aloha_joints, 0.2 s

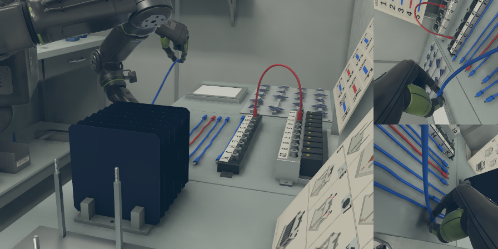R joints 103 -1 -120 115 90 -98 154, 319 -63 21, -20 -20 -96, 69 -73 1, 0, tips 15 36 123, 17 56 125, 6 43 66, -10 41 58, -22 41 53. L joints 110 40 -101 119 56 -83 43, 503 162 196, 26 49 -83, -88 48 1, 0, tips 16 -37 124, 16 -58 126, 7 -45 62, -10 -43 56, -22 -42 51. Torso joints 371. Base. Camera 212 -1072 391, 24 92 -31, 97 -25 2
[1.913, 0.693, -1.759, 2.084, 0.971, -1.450, 0.745, 0.00, 0.016, -0.037, 0.124, 0.016, -0.058, 0.126, 0.007, -0.045, 0.062, -0.010, -0.043, 0.056, -0.022, -0.042, 0.051, 1.798, -0.023, -2.094, 2.001, 1.567, -1.705, 2.681, 0.00, 0.015, 0.036, 0.123, 0.017, 0.056, 0.125, 0.006, 0.043, 0.066, -0.010, 0.041, 0.058, -0.022, 0.041, 0.053, 0.371, 0.000, 0.000, 0.000]

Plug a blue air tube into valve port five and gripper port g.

[1.902, 0.688, -1.745, 2.070, 0.985, -1.438, 0.761, 0.00, 0.017, -0.047, 0.121, 0.018, -0.047, 0.122, 0.007, -0.045, 0.062, -0.011, -0.043, 0.056, -0.022, -0.042, 0.051, 1.811, -0.008, -2.086, 2.033, 1.552, -1.697, 2.698, 0.00, 0.016, 0.051, 0.118, 0.019, 0.041, 0.119, 0.006, 0.043, 0.064, -0.010, 0.041, 0.058, -0.021, 0.041, 0.052, 0.371, 0.000, 0.000, 0.000]
